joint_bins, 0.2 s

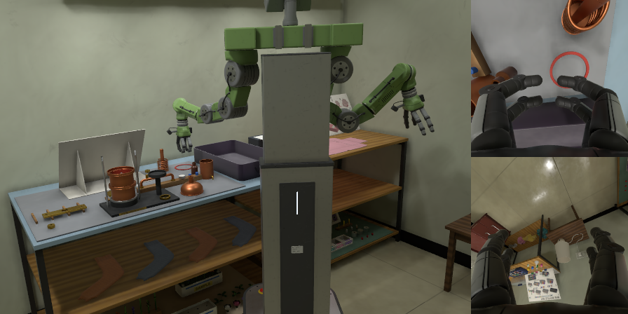R joints 87 -38 86 87 116 154 24, 105 -568 1068, 3 -34 -94, 100 8 0, 126, tips 18 -74 147, 18 74 147, -18 74 147, -18 -74 147. L joints 36 26 37 34 138 121 -54, 517 522 887, -2 0 -100, 91 41 -2, 20, tips 18 18 130, 18 -18 130, -18 -18 131, -18 18 130. Torso joints 748. Base. Camera -1695 206 1454, 96 2 -26, 1 -100 -4

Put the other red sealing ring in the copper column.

128 128 128 128 128 128 128 255 128 128 128 128 128 128 128 128 128 128 128 128 127 141 102 122 145 101 141 40 128 128 128 128 128 128 128 128 128 128 128 128 128 128 128 128
